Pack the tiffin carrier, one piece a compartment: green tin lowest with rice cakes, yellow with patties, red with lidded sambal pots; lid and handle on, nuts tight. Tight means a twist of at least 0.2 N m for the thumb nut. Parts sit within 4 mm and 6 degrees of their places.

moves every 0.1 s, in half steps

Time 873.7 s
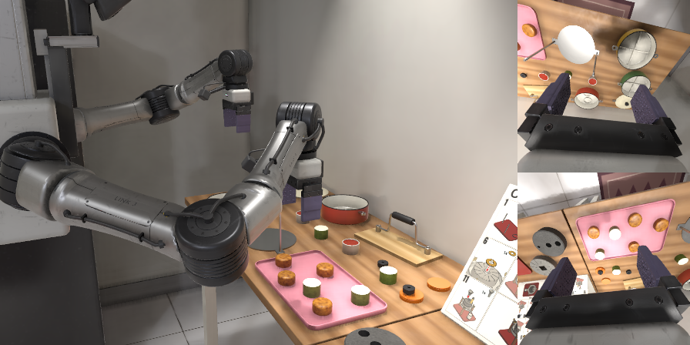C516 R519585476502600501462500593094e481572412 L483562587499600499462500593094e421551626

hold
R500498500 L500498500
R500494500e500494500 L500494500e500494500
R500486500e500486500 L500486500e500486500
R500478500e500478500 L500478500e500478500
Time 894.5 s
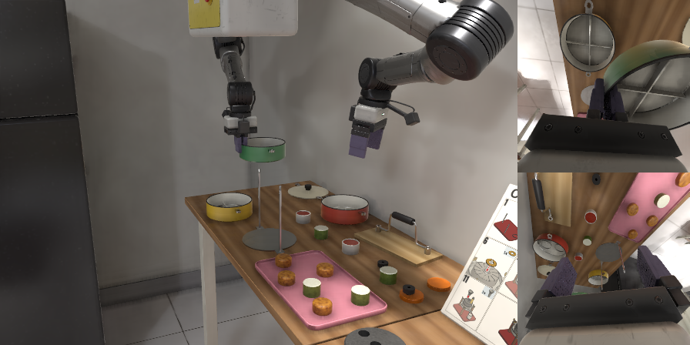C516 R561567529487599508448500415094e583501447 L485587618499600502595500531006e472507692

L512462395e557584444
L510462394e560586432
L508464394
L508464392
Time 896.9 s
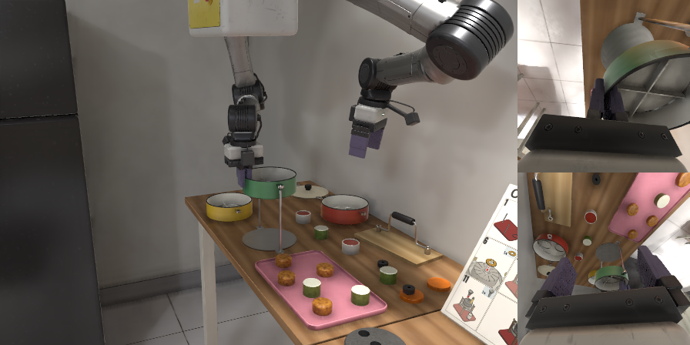C516 R561567529487599508448500415094e583501447 L489597560500600501595500530006e491547642

hold
L500500500
hold
L500502500
L500520500e506500501
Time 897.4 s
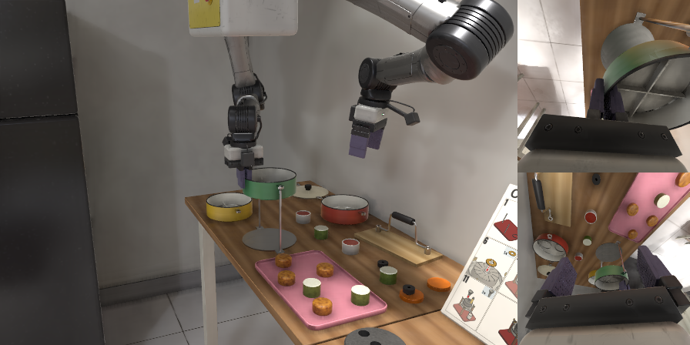C516 R561567529487599508448500415094e583501447 L489597560500600501595500530006e491547642

L500540500
L502558500
L500566498
L500570500
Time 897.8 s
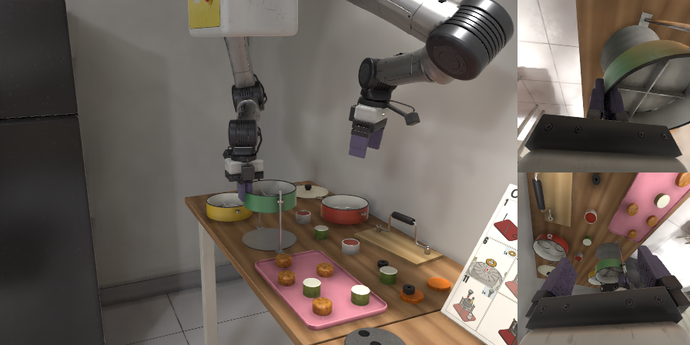C516 R561567529487599508448500415094e583501447 L489608560499600501595500530006e490547640

L500568500
L498568502
L498566502e498506484
L500560502
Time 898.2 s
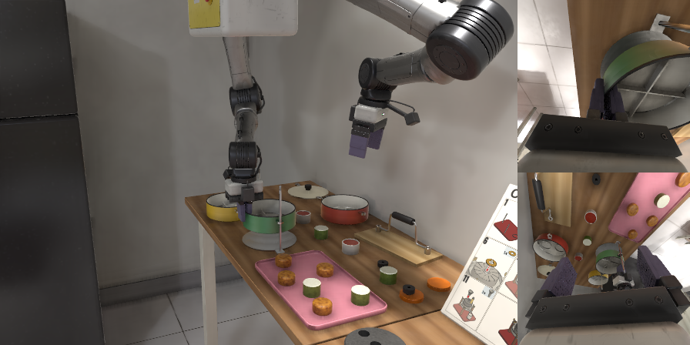C516 R561567529487599508448500415094e583501447 L489623560499600501595500530006e489549637

L502550500
L500538500
L498526500
L500512500
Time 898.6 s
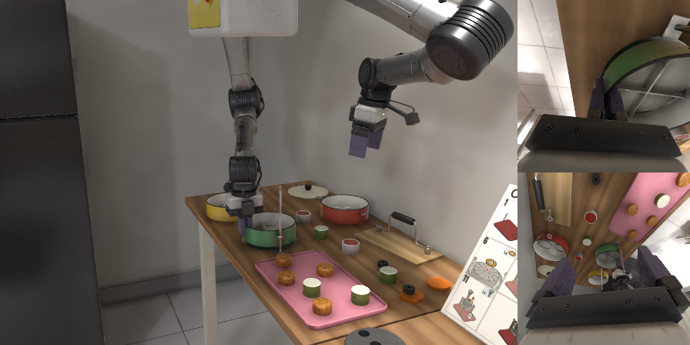C516 R561567529487599508448500415094e583501447 L489632560499600501595500530006e488550634

hold
L502500500
hold
L502502500500500500516
hold
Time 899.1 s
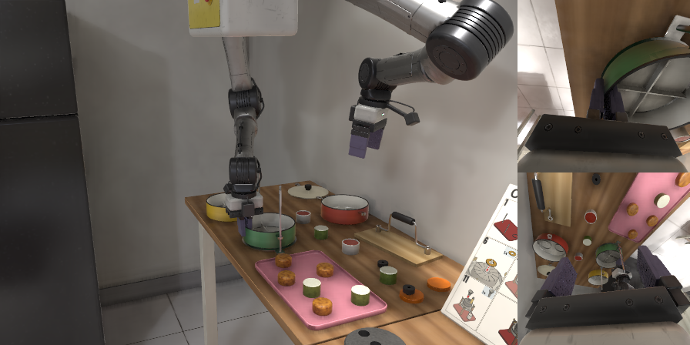C516 R561567529487599508448500415094e583501447 L489632560499600501595500530006e488550633

hold
hold
hold
hold
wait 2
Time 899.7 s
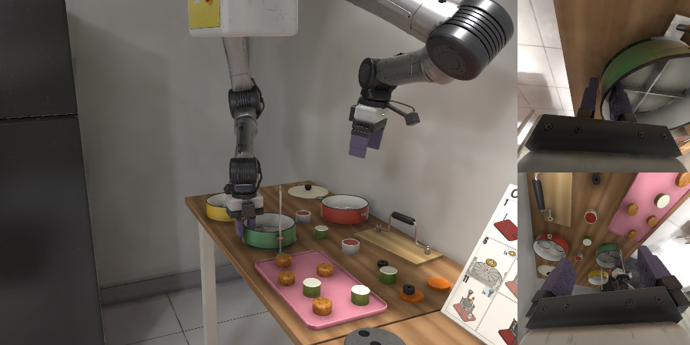C516 R561567529487599508448500415094e583501447 L489633560499600501595500530022e488550633

L500478500
L500456500
L500436500e509492525
L502428502500500500534e511490525
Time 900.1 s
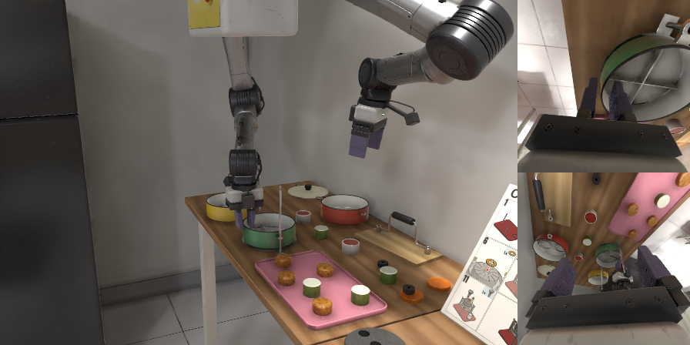C516 R561567529487599508448500415094e583501447 L489625560499600501595500530022e489549636

L514414504500496500500e513488528
L532412506500490500500e517488526
L563438511500482500500
L591474516500474500500
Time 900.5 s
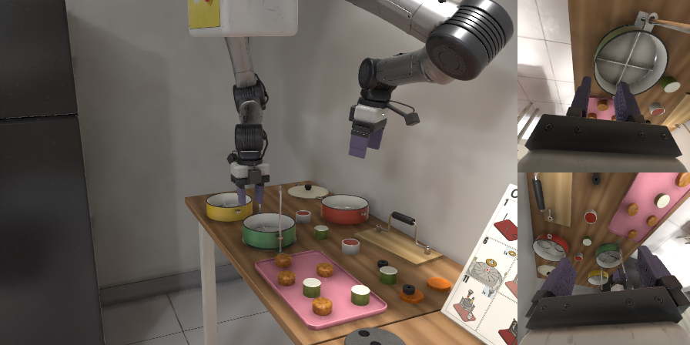C516 R561567529487599508448500415094e583501447 L496609561499600501593500536042e492546642

L608494520500470500500
L612500521500468500500
L610500523500468500500e540488505
L608500522500468500500
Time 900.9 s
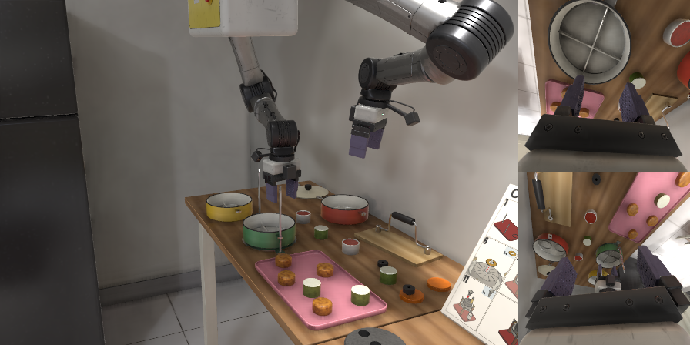C516 R561567529487599508448500415094e583501447 L518608565499600501583500556056e499544643

L608506522500470500500
L600520522500472500500
L581548517500476500500
L557570511500482500500
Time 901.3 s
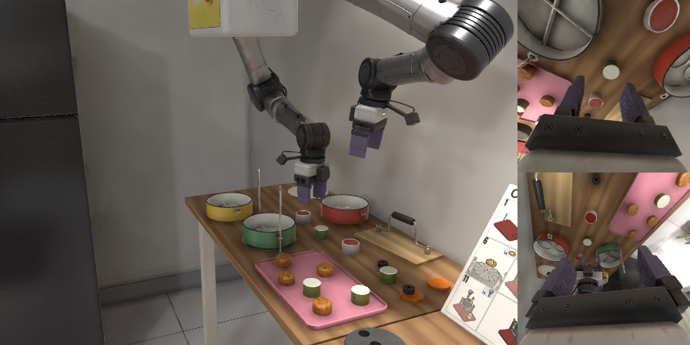C516 R561567529487599508448500415094e583501447 L538613570499600500570501571056e505543641

L530570505
L512552501
L504528500500500498500
hold
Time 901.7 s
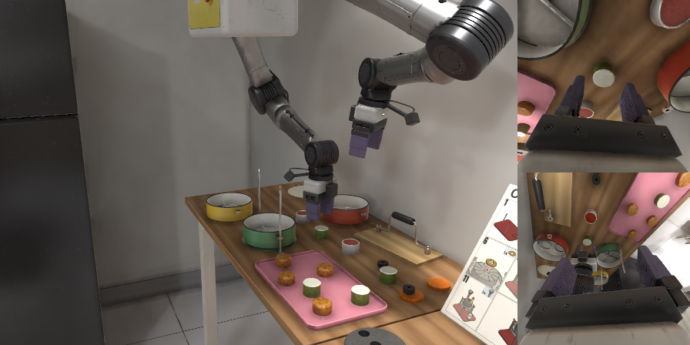C516 R561567529487599508448500415094e583501447 L543624570498600500567501574056e506545635

hold
hold
hold
hold
L500518502e505498494
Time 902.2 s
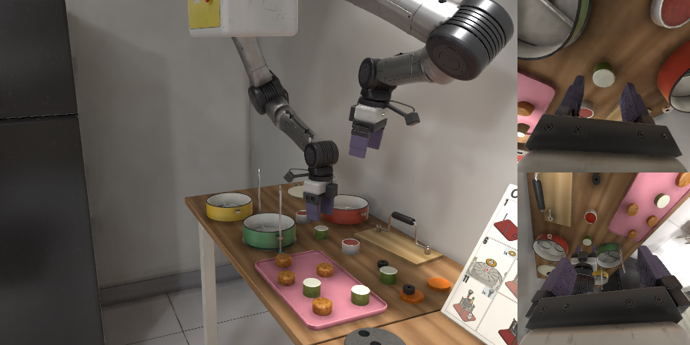C516 R561567529487599508448500415094e583501447 L543624570499600500567500574056e506545635

L500534502
L500546502
L498546500
L498538502
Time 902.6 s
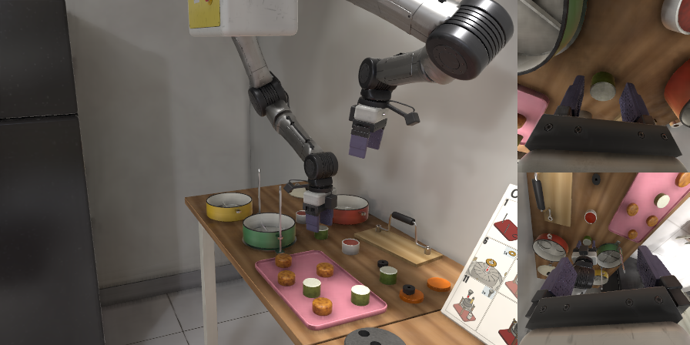C516 R561567529487599508448500415094e583501447 L543633571499600501567500574056e506546632

L498528502
hold
hold
L500500500
L500500500500500500480
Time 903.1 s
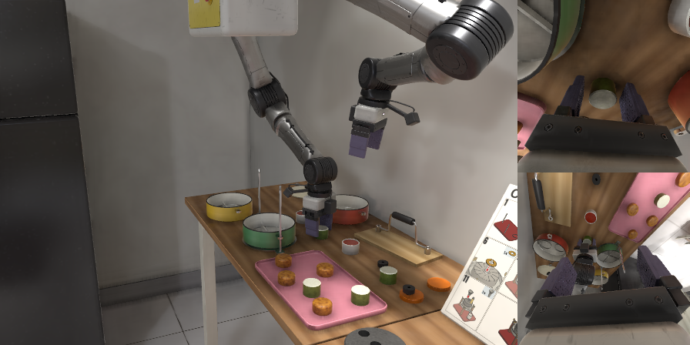C516 R561567529487599508448500415094e583501447 L542636571499600501567500574056e505546630

L500500500
hold
hold
hold
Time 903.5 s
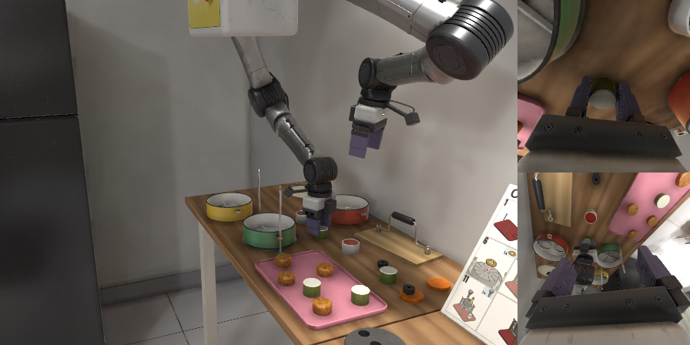C516 R561567529487599508448500415094e583501447 L542636571499600500567500574039e505546630

hold
L500488500
L498466498500498500500
L491442495500492500500
L473428491500480500500
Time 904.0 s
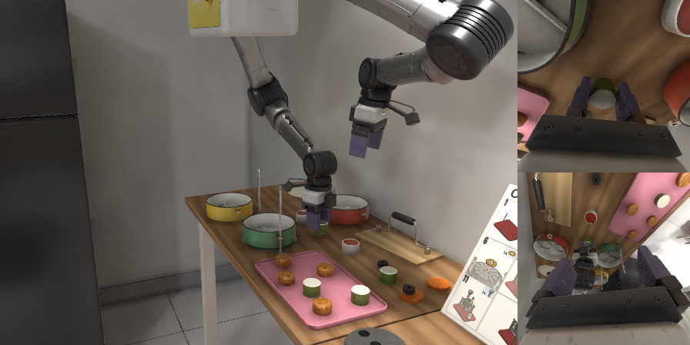C516 R561567529487599508448500415094e583501447 L542629570499600500566500576039e505546633

L465432488500476500500e475500529
L467448488500478500500e480502518
L481470492500486500500
L490488497
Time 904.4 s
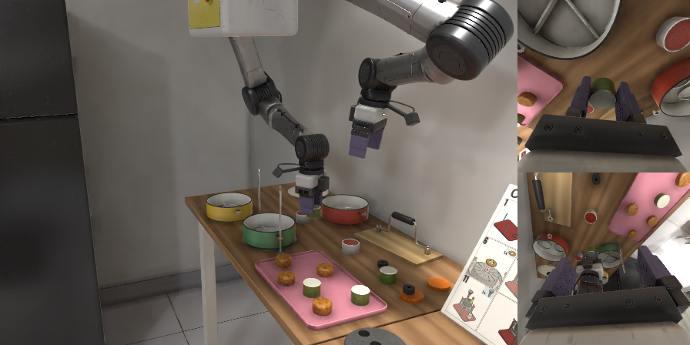C516 R561567529487599508448500415094e583501447 L536618569499600500554500584039e500546637

hold
hold
hold
L481494492500496500500
L457488485500494500500
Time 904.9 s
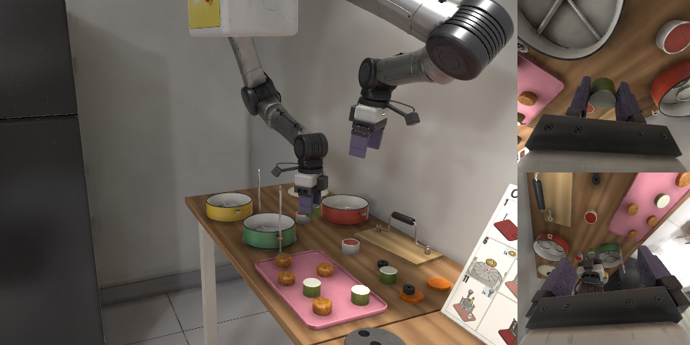C516 R562567529487599508448500415094e583501447 L534618568499600500553500585039e499546637

L432482476500492500500
L421480473500490500500
L424492475500490500500
L436508481e465508490
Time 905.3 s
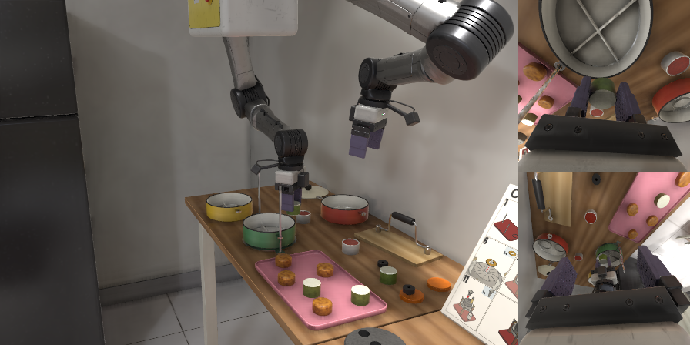C516 R561567529486599508448500415094e583501447 L519614563499600500547500588039e490549637

L463524488500496500500e483506490
L487530494
L500522498
hold
